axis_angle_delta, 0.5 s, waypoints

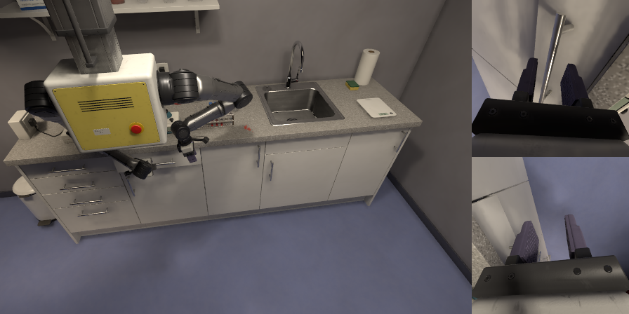R 157 -224 956, -1 -21 -98, -100 2 0, 40. L 272 24 821, 79 -2 -61, 61 -1 79, 36. Base. Camera -859 -267 1864, 73 -13 -68, -17 -98 0

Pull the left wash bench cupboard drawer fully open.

right position: -0.1 0.0 0.0; rotation: 0.80 -0.51 -0.32 0.1
left position: 3.5 -0.9 -2.9; rotation: -0.50 0.11 -0.86 0.3
base: 0.0 0.0 0.0
